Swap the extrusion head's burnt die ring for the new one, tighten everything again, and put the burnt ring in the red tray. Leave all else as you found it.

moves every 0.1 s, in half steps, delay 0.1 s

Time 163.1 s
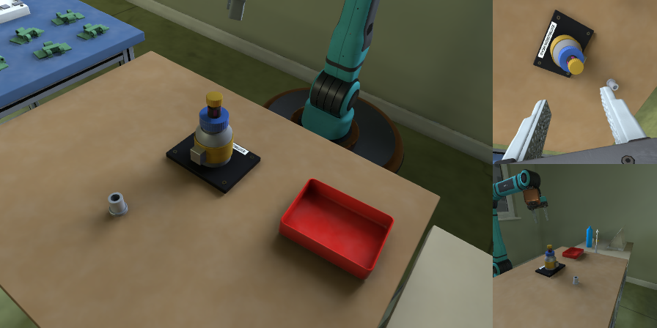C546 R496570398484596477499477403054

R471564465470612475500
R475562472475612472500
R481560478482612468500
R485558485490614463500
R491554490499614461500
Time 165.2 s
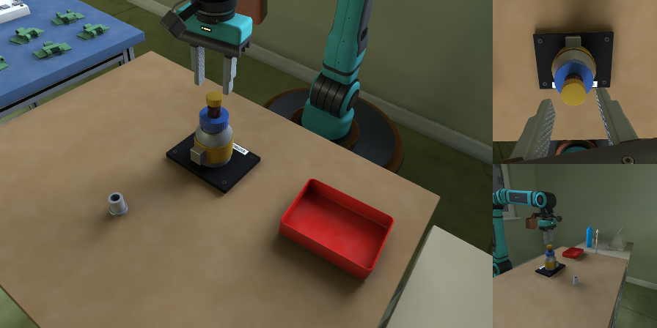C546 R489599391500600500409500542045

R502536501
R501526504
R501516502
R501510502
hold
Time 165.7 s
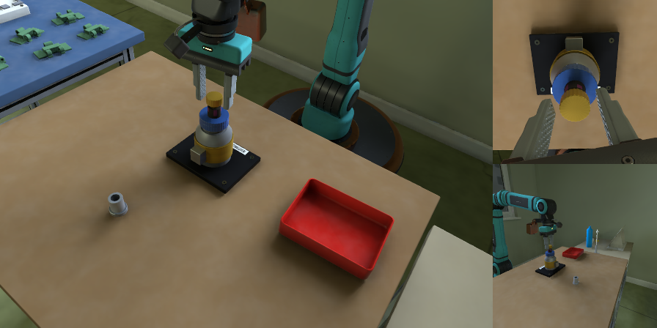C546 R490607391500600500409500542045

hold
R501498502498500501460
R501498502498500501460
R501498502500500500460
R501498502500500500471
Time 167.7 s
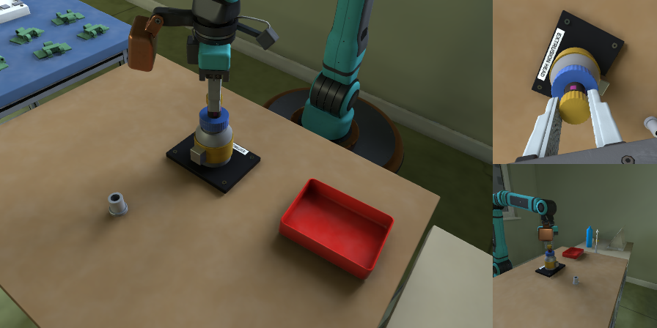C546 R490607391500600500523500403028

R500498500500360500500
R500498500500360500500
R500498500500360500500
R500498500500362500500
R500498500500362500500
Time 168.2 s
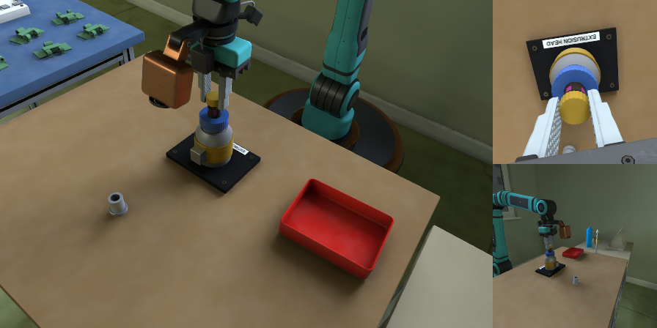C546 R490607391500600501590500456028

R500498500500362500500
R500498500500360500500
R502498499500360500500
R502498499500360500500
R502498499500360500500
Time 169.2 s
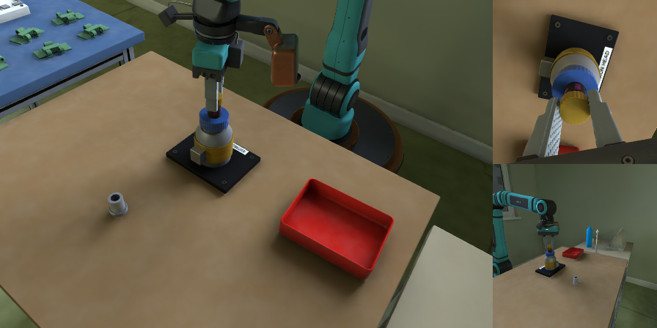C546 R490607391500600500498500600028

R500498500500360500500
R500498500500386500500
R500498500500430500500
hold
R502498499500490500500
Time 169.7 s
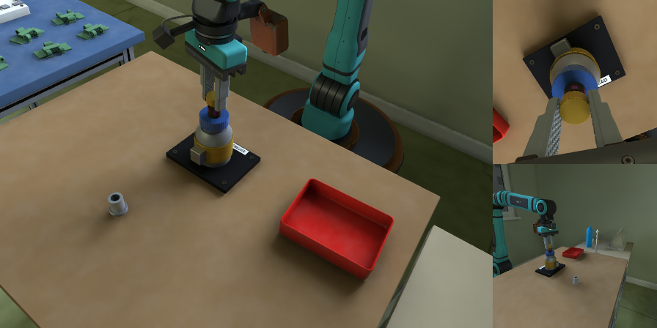C546 R490607391500600500436500577028

hold
hold
hold
R501498502500546500514
R501498502500592500510
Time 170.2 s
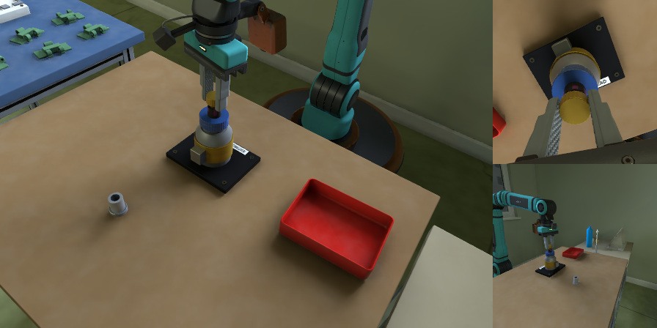C546 R490607391500600500434500575028

R501498502500630500500
R502498501500642500500
R502498501500646500500
R502498501500646500500
R501498502500646500500
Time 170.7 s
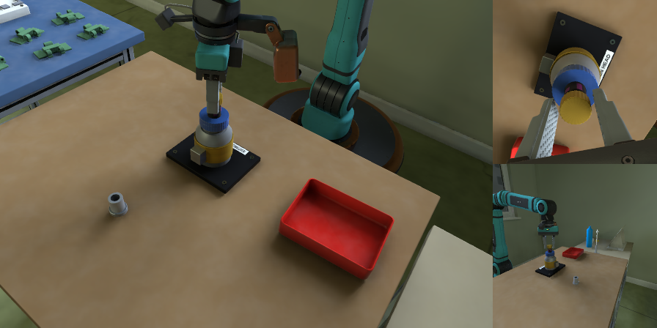C546 R490607391500600500516500599038

R501496502498644501500
R501496502498644501500
R502496501498644501500
R502498501500646500500
R502498501500646500500
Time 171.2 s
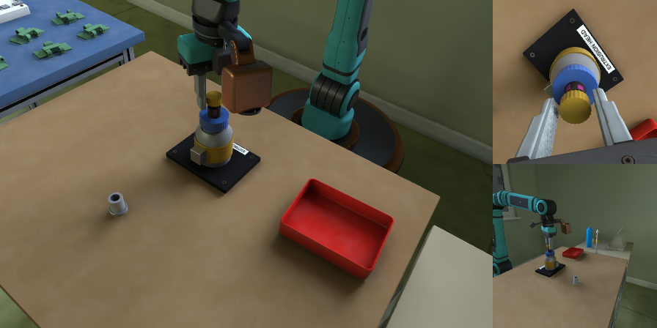C546 R490607391500600500596500528038

R501498502500646500500
R501498502499644502500
R501498502501644502500
R502498501501644502500
R502498501500646500500
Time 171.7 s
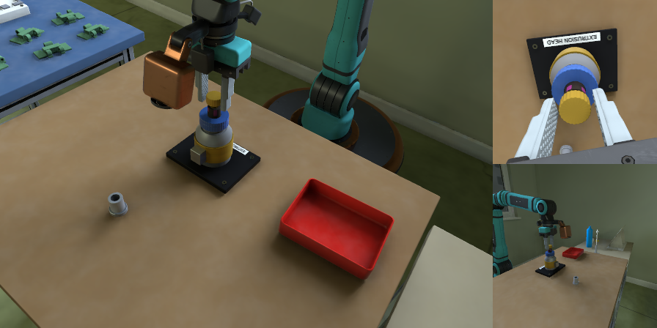C546 R490607391500600500581500441038

R502498501500646500500
R501496502500646500500
R501496502501644502500
R501498502501644502500
R502498501501644502500
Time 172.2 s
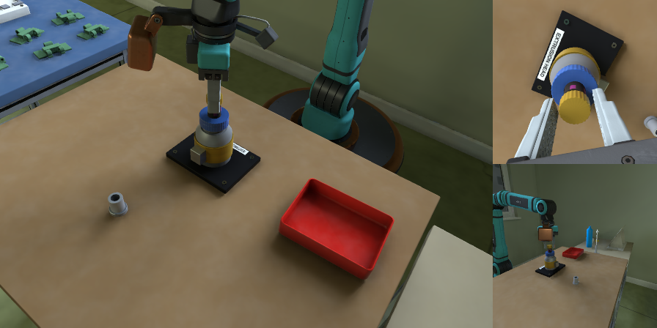C546 R490607391500600500492500400038

R502498499500646500500
R500498500500646500500
R500498500500646500500
R501498502500644500462
R501498502500588500500
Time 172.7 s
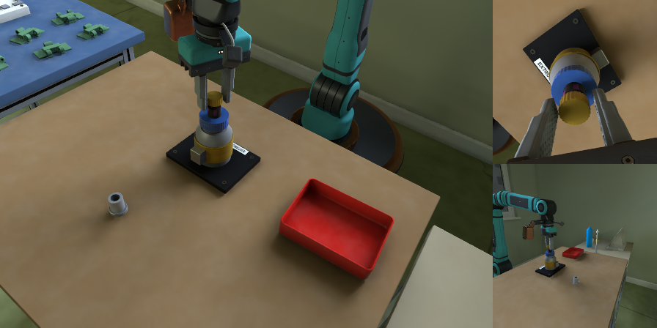C546 R490607391500600500407500463038

R501498502500500500500
R501498502500420500500
R501498502500376500500
R502496501500360500500
R502496501500356500500
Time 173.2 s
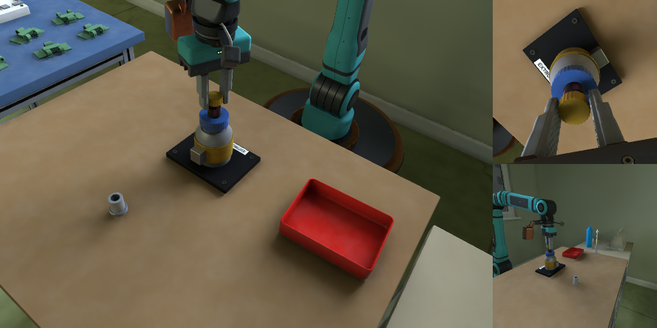C546 R490607391500600500421500439029

R501496502500356500500
R501496502500356500500
R501496502500356500500
R501496502500354500500
R500498500500354500500
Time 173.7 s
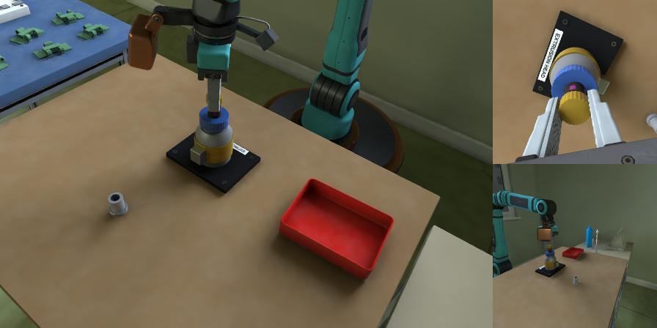C546 R490607391500600500519500402028

R500498500500354500500
R500498500500354500500
R500498500500356500500
R500498500500356500500
R500498500500356500500
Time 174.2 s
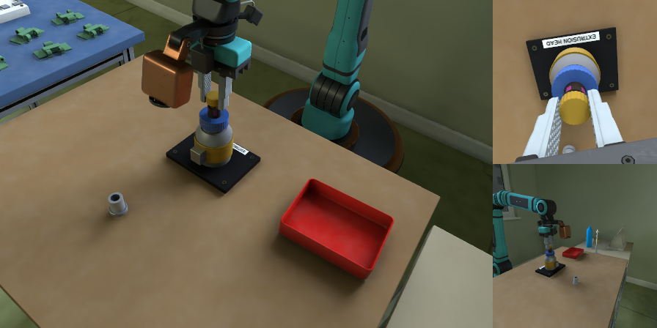C546 R490607391500600500594500465028

R500498500500354500500
R500498500500354500500
R500498500500354500500
R501498502500354500500
R501496502500354500500
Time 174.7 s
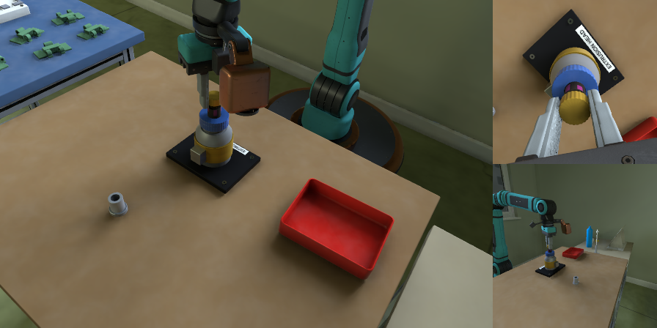C546 R490607391500600500585500553028

R500496500500356500500
R502496499500356500500
R502498499500356500500
R502498501500354500500
R502498501500354500500
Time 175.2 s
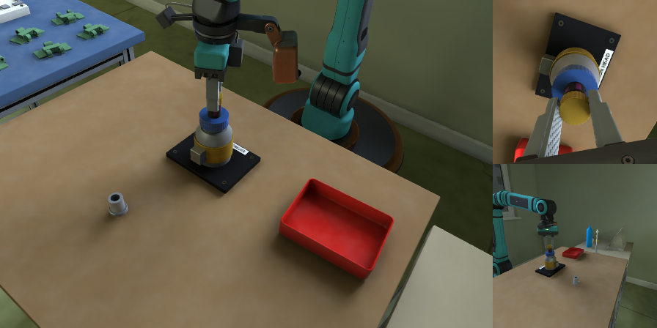C546 R490607391500600500500500600028

R502498501500368500500
R502498501500408500500
hold
hold
hold
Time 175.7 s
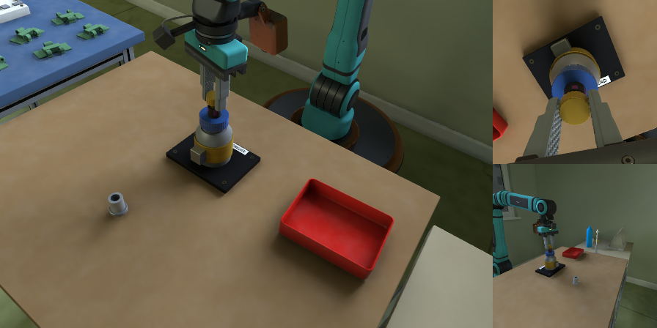C546 R490607391500600500435500576028

hold
R502498501500546500515
R502498501500590500510
R501498502500628500500
R501496502500640500500
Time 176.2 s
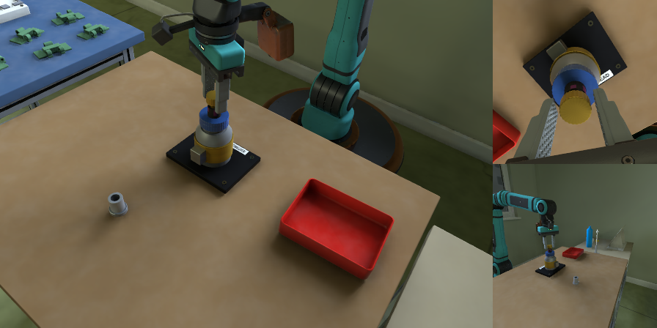C546 R490607391500600500458500591038

R501496502500644500500
R501496502500646500500
R501498502498646501500
R500498500498646501500
R501498502498644501500
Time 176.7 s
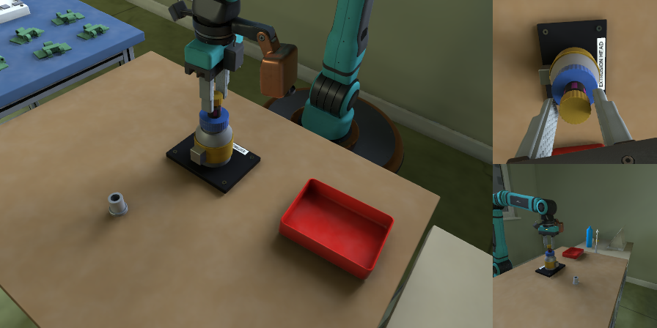C546 R490607391500600500563500578038

R501498502498644501500
R501498502500644500500
R502498501500646500500
R502498501500646500500
R502498501501646502500
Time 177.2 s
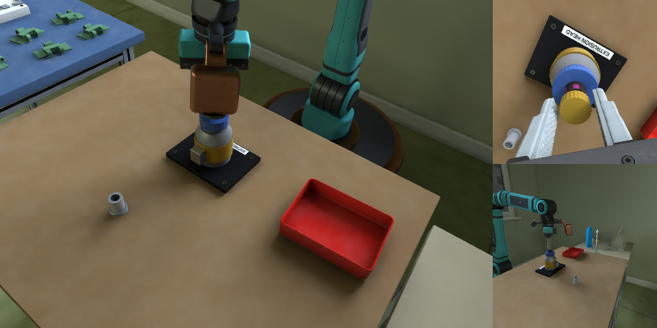C546 R490607391500600500600500498038

R502496501501646502500
R501496502501644502500
R501496502499644502500
R501498502498644501500
R502498501500646500500
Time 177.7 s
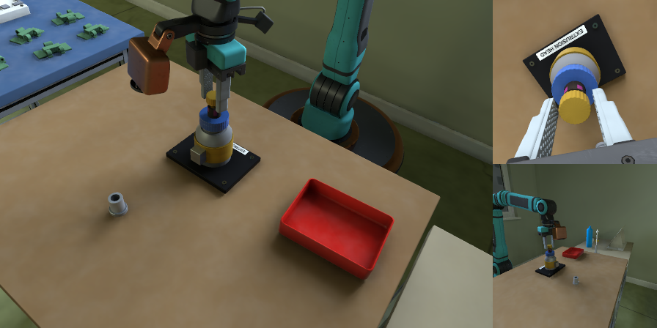C546 R490607391500600500551500414038

R502498499500646500500
R500498500500646500500
R501498502501644502500
R501498502500644500500
R502498501500644500500
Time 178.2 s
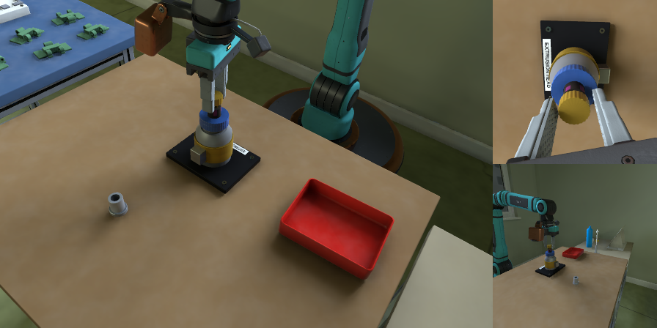C546 R490607391500600500453500412038

R501498502500646500500
R501498502500644500462
R501496502502590499500
R500496500502502499500
R500498500502420499500
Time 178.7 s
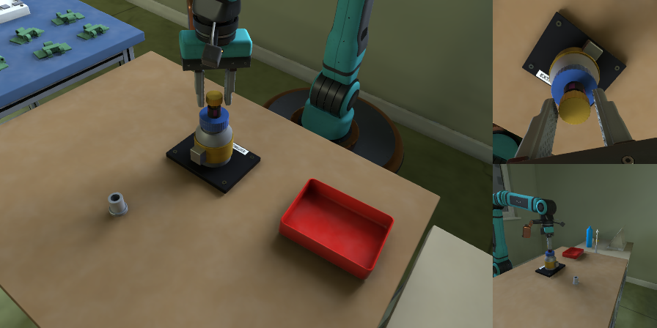C546 R490607391500600500403500478038

R500498500500374500500
R501498502500360500500
R500498500498356501500
R501498502498356501500
R500498500498354501500
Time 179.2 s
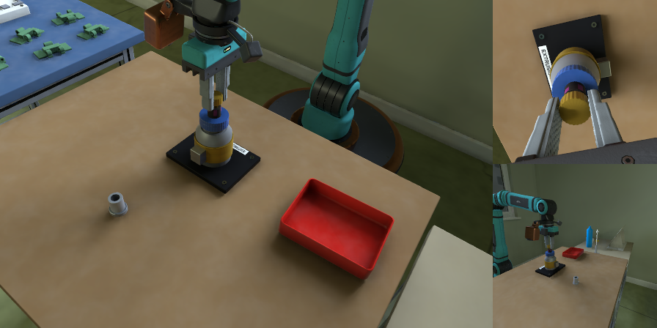C546 R490607391500600501460501409028

R500498500498354501500
R500498500500354500500
R500498500500354500500
R500498500499356498500
R500498500499356498500
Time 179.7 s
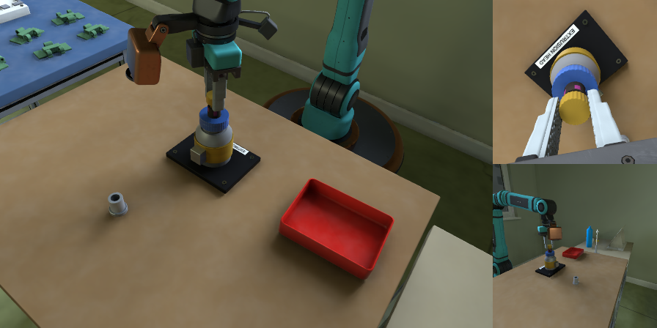C546 R490607391500600501548501412028

R500498500500356500500
R500498500498354501500
R500498500498354499500
R500498500498354499500
R500498500499354498500
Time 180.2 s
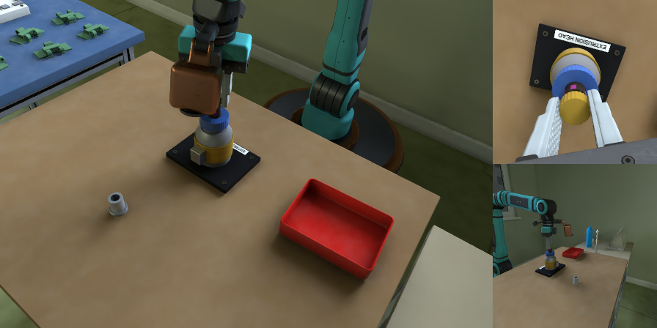C546 R490607391500600501600501495028

R500498500499354498500
R500498500499354498500
R502498499499354498500
R502498499499356498500
R502498499500356500500
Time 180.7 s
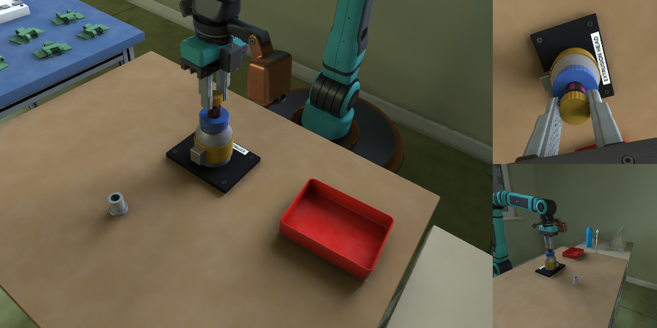C546 R490607391499600500548500588028

R502498499502356499500
R502498499502354499500
R502498499502354499500
R502498499502368499500
R502498501502408499500
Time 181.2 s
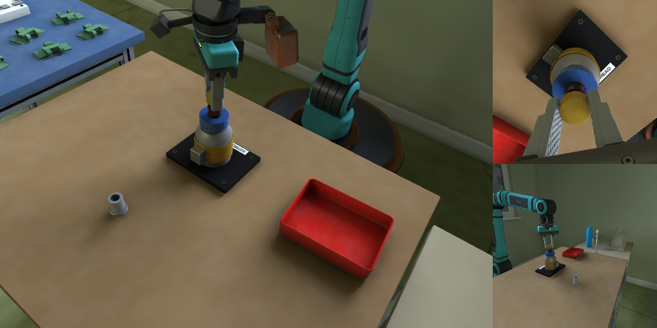C546 R490606391500600499460500592028

hold
hold
hold
hold
R502498501500544500514
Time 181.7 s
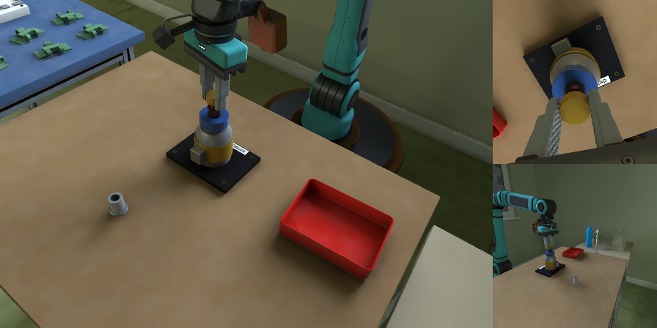C546 R490606391500600500435500576028

R502498501500590500510
R501498502501628502500
R501496502501642502500
R501496502500644500500
R501498502500646500500
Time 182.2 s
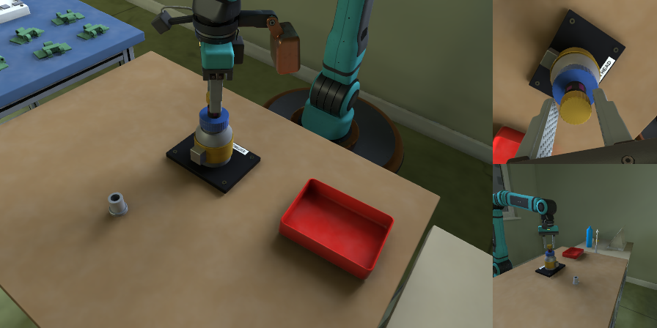C546 R490606391499600500506500600038

R501498502498644501500
R501498502498646501500
R502498501498644501500
R502498501498646501500
R502498501500644500500
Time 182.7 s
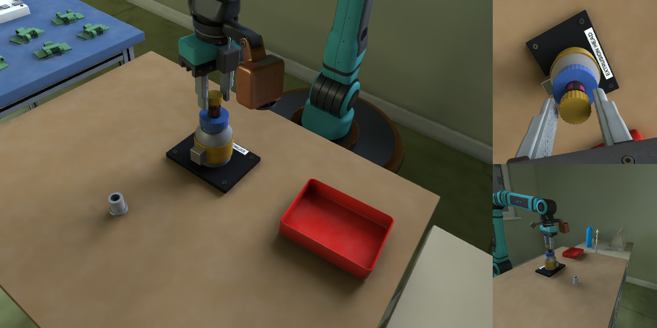C546 R490606391500600500583500556038

R501498502500646500500
R501496502500646500500
R501496502498646501500
R502496501499644502500
R502498501501644502500
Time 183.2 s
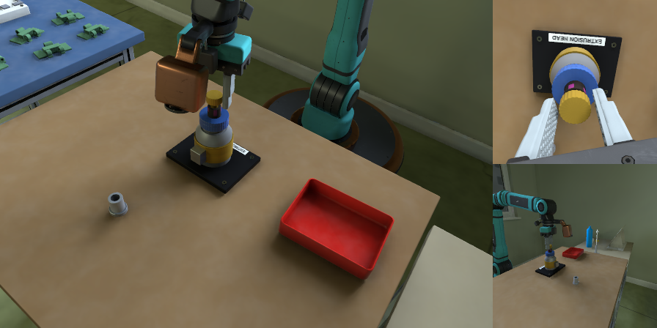C546 R490606391500600500591500458038

R502498499501644502500
R500498500500646500500
R501498502500646500500
R501498502500646500500
R502498501500644500500
